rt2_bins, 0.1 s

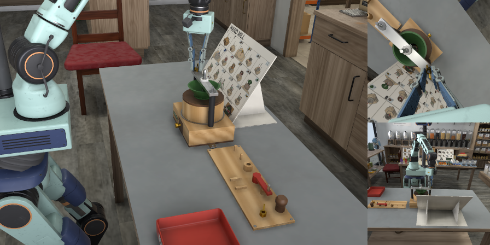R 546 207 1014, -1 0 -100, -87 49 0, 17. Base. Camera 141 -1052 1521, 24 84 -49, 96 -27 2

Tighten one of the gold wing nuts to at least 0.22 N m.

0 128 128 128 129 128 90 255 128 128 128
